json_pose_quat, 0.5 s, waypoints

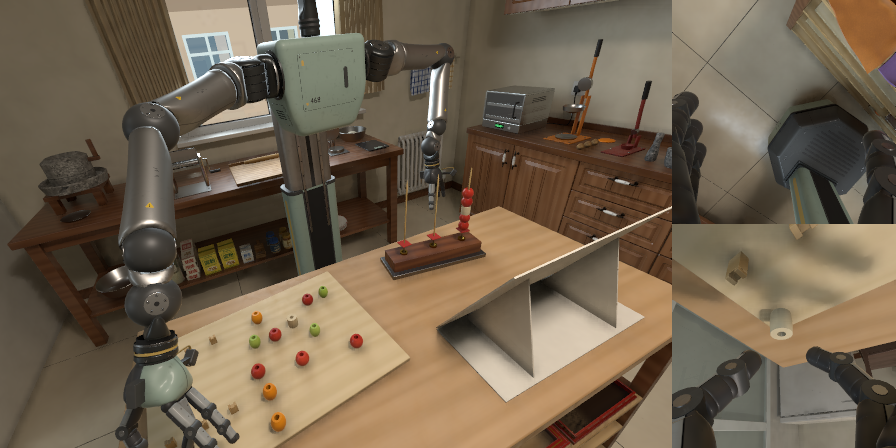R 649 -683 921, 45 -31 -84, 57 82 0, 36, tips 0 -28 145, 23 103 129, 0 26 147, -23 103 129. L 207 440 811, 17 2 -99, 49 -87 7, 126, tips 0 76 145, 23 -74 147, 0 -74 147, -23 -74 147. Base. Camera 1011 -546 1431, -75 44 -50, 55 83 -9
{"right": {"position": [0.649, -0.683, 0.921], "rotation": [0.272, 0.284, 0.916, -0.083], "gripper": 0.036, "thumb": [0.000, -0.028, 0.145], "index": [0.023, 0.103, 0.129], "middle": [0.000, 0.026, 0.147], "ring": [-0.023, 0.103, 0.129]}, "left": {"position": [0.207, 0.440, 0.811], "rotation": [0.013, 0.963, 0.258, 0.083], "gripper": 0.126, "thumb": [0.000, 0.076, 0.145], "index": [0.023, -0.074, 0.147], "middle": [0.000, -0.074, 0.147], "ring": [-0.023, -0.074, 0.147]}, "base": [0.000, 0.000, 0.000]}

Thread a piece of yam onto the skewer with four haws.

{"right": {"position": [0.666, -0.696, 0.880], "gripper": 0.031, "thumb": [0.000, -0.024, 0.145], "index": [0.023, 0.103, 0.128], "middle": [0.000, 0.022, 0.147]}}
